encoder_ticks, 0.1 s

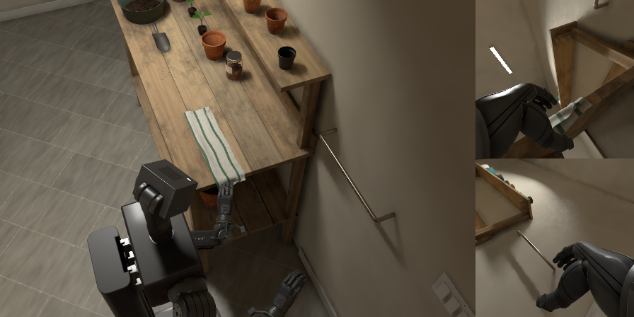R joints -27 37 -6 131 -2 7 18, 418 -161 148, 84 34 -42, 28 39 87, 60, tips 12 3 104, 17 76 105, 3 76 105, -11 76 102, -23 74 92. L joints -14 1 -6 84 -116 -80 116, 382 353 -19, 42 86 -31, -13 -27 -95, 60, tips 13 -3 105, 18 -75 105, 4 -76 105, -10 -76 103, -23 -74 92. Torso joints 817. Camera 22 -661 1623, 22 56 -80, 93 -36 0
1738,2465,1977,3540,2022,2129,2248,60,12,3,104,17,76,105,3,76,105,-11,76,102,-23,74,92,1886,2057,1977,3003,730,1142,3368,60,13,-3,105,18,-75,105,4,-76,105,-10,-76,103,-23,-74,92,817

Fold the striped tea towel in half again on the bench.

1739,2465,1976,3539,2022,2129,2248,60,13,4,105,17,75,105,4,75,105,-11,75,102,-23,76,91,1896,2064,2002,2996,733,1166,3377,60,13,-3,105,18,-75,105,4,-76,105,-10,-76,103,-23,-77,91,817
